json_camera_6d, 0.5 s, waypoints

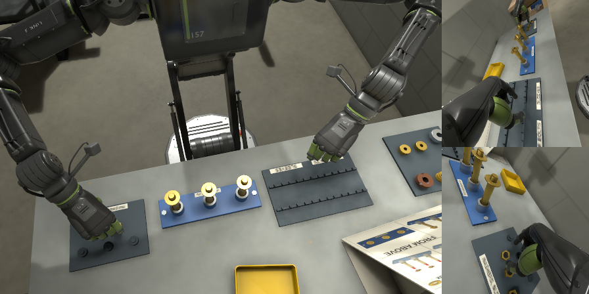R -274 190 715, -1 47 88, 75 59 -30, 25, tips 15 19 125, 15 75 126, 6 43 74, -10 40 66, -22 39 59. L 255 11 748, -1 47 88, 73 -60 33, 19, tips 15 -23 124, 15 -71 125, 6 -43 74, -10 -40 65, -21 -39 60. Base. Camera 786, 1 -47 -88
{"right": {"position": [-0.274, 0.190, 0.715], "rotation": [0.664, -0.659, 0.355, 0.748, 0.591, -0.303], "gripper": 0.025, "thumb": [0.015, 0.019, 0.125], "index": [0.015, 0.075, 0.126], "middle": [0.006, 0.043, 0.074], "ring": [-0.010, 0.040, 0.066], "little": [-0.022, 0.039, 0.059]}, "left": {"position": [0.255, 0.011, 0.748], "rotation": [-0.684, -0.647, 0.338, 0.730, -0.601, 0.326], "gripper": 0.019, "thumb": [0.015, -0.023, 0.124], "index": [0.015, -0.071, 0.125], "middle": [0.006, -0.043, 0.074], "ring": [-0.010, -0.040, 0.065], "little": [-0.021, -0.039, 0.060]}, "base": [0.000, 0.000, 0.000]}

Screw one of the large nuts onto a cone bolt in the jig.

{"right": {"position": [-0.276, 0.210, 0.748], "rotation": [0.664, -0.658, 0.356, 0.748, 0.591, -0.303], "gripper": 0.025, "thumb": [0.015, 0.019, 0.125], "index": [0.015, 0.075, 0.125], "middle": [0.006, 0.043, 0.074], "ring": [-0.010, 0.040, 0.066], "little": [-0.021, 0.039, 0.058]}, "left": {"position": [0.255, 0.012, 0.748], "rotation": [-0.684, -0.647, 0.338, 0.730, -0.600, 0.328], "gripper": 0.019, "thumb": [0.015, -0.023, 0.124], "index": [0.015, -0.071, 0.125], "middle": [0.006, -0.044, 0.074], "ring": [-0.010, -0.040, 0.065], "little": [-0.021, -0.039, 0.060]}, "base": [0.000, 0.000, 0.000]}
